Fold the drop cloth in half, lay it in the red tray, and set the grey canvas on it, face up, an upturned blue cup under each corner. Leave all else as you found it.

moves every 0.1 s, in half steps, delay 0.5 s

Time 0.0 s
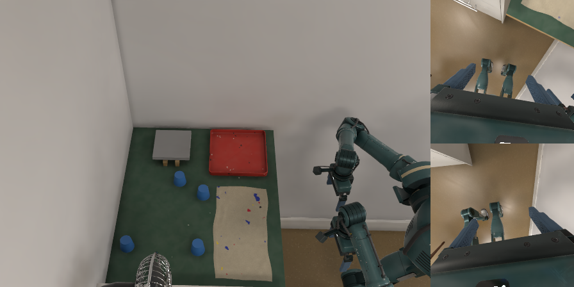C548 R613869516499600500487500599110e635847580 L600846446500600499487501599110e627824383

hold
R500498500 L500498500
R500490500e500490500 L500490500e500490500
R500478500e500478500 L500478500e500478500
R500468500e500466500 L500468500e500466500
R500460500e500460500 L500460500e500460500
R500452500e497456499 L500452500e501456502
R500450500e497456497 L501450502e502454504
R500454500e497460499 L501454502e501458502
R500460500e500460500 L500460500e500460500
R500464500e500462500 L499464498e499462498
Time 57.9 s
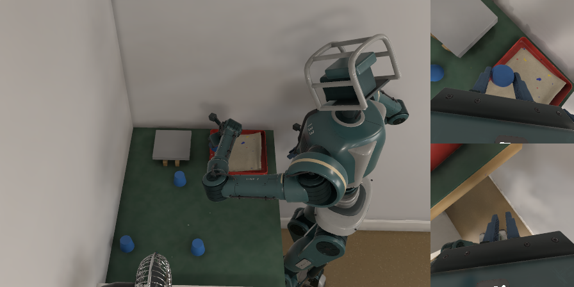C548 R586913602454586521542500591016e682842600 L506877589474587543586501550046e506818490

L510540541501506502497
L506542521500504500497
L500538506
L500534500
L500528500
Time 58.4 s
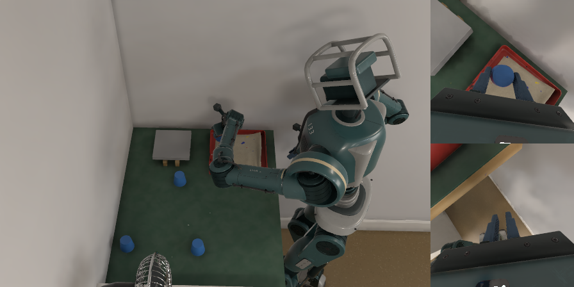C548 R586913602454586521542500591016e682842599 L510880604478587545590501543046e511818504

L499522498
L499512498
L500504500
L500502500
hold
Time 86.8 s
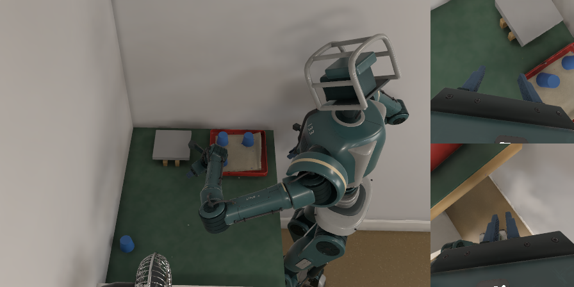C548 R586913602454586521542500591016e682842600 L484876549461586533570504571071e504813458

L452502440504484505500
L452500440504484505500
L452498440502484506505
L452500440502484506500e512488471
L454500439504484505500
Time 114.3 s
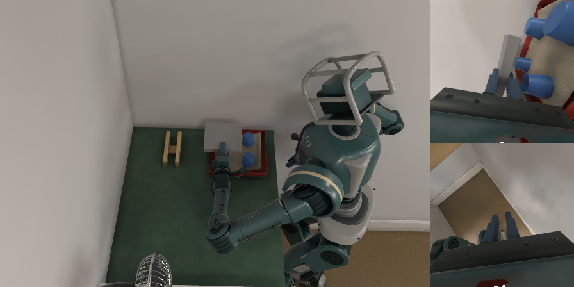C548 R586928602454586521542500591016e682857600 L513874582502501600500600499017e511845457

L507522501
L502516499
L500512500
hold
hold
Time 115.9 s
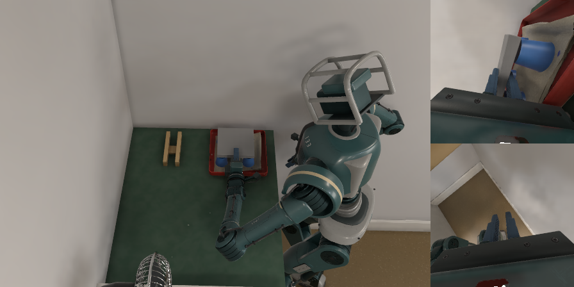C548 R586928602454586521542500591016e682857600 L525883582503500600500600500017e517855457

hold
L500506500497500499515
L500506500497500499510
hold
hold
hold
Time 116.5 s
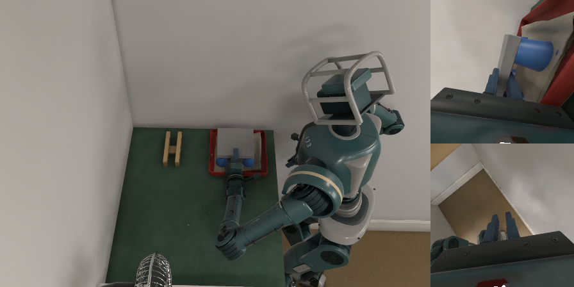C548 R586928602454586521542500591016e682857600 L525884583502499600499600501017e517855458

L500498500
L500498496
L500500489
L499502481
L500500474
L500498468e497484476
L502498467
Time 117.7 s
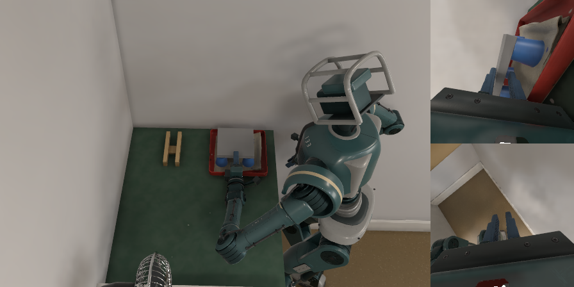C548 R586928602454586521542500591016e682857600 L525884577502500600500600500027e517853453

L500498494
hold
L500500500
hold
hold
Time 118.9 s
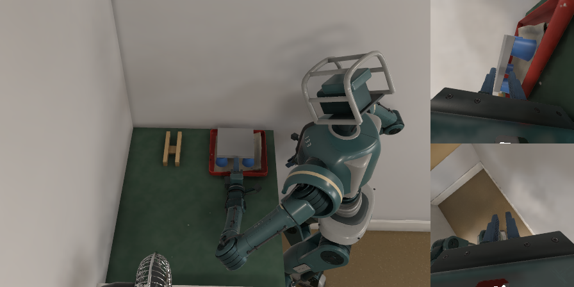C548 R586928602454586521542500591016e682857600 L525883568503500600500600500031e518849446

L532480472498500501531
L537480474497500499500
L540482475497500499523
L534488482
L525492488e508498488
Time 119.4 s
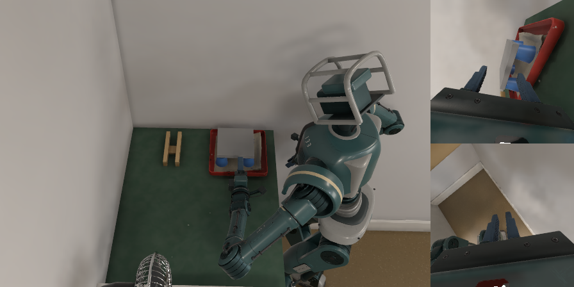C548 R586928602454586521542500591016e682857600 L529877560502503600500600497069e520845436

L513494495
hold
L500500500
hold
R500500500500500500540
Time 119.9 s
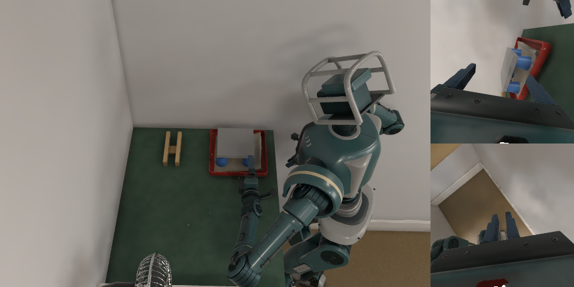C548 R586928602454586521542500591016e682857600 L538872553502505600500600495110e527845427

R500500500500500500540
R500500500500500500540
R500500500500500500540
R500500500500500500540
R500500500500500500540
R500500500500500500540
R500500500500500500540
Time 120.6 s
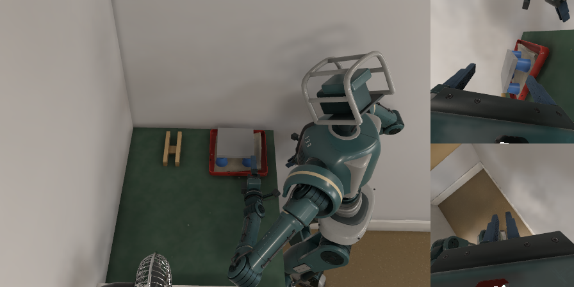C548 R586928602454586521542500591016e682857600 L540872553502505600500600495110e527844427

R500500500500500500540
R500500500500500500540
R500500500500500500537
hold
hold
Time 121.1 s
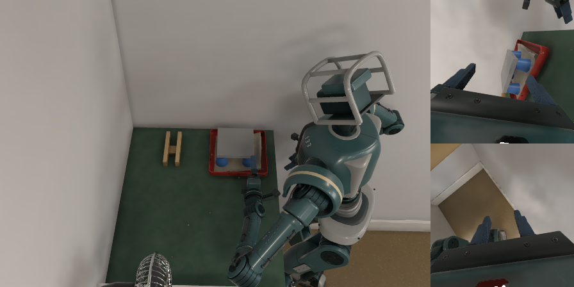C548 R586928602454586521542500591055e682857600 L540872553502505600500600495110e527844427

hold
hold
hold
hold
hold
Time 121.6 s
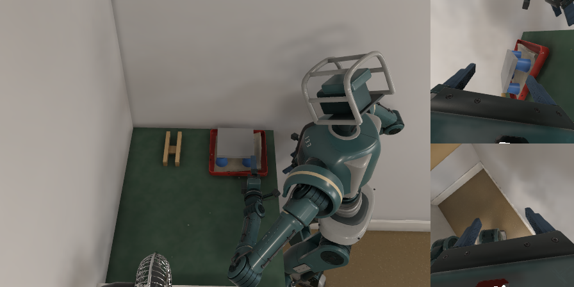C548 R586928602454586521542500591100e682857600 L540872553502505600500600495110e527844427

hold
hold
hold
hold
hold
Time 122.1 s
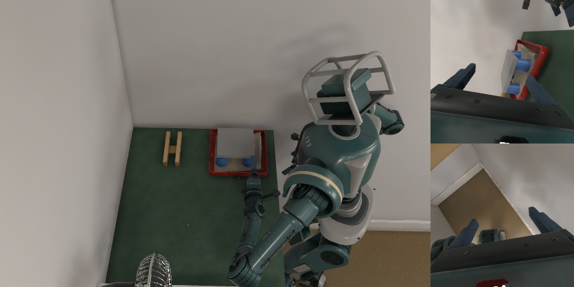C548 R586928602454586521542500591110e682857600 L540872553502505600500600495110e527844427

hold
hold
hold
hold
hold
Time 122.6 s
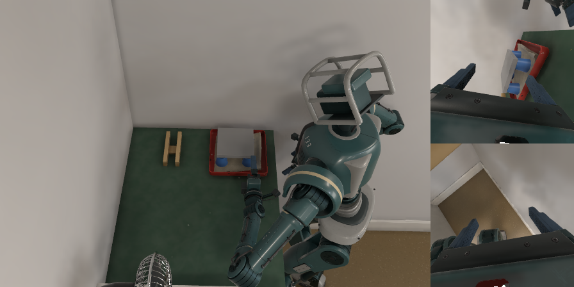C548 R586928602454586521542500591110e682857600 L540872553502505600500600495110e527844427

done
